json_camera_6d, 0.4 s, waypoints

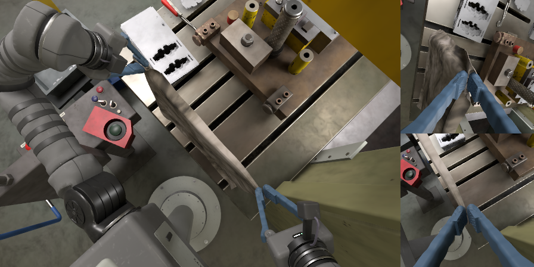R 143 135 520, -18 -38 91, 94 -34 4, 2. L -152 -174 589, 30 -12 95, 57 -77 -28, 2. Camera 947, 0 -19 -98
{"right": {"position": [0.143, 0.135, 0.520], "rotation": [-0.290, -0.860, -0.419, 0.940, -0.338, 0.042], "gripper": 0.002}, "left": {"position": [-0.152, -0.174, 0.589], "rotation": [-0.766, -0.621, 0.166, 0.568, -0.775, -0.279], "gripper": 0.002}}

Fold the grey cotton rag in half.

{"right": {"position": [0.169, 0.157, 0.518], "rotation": [-0.291, -0.869, -0.401, 0.947, -0.322, 0.012], "gripper": 0.004}, "left": {"position": [-0.126, -0.152, 0.587], "rotation": [-0.766, -0.626, 0.146, 0.575, -0.769, -0.281], "gripper": 0.001}}
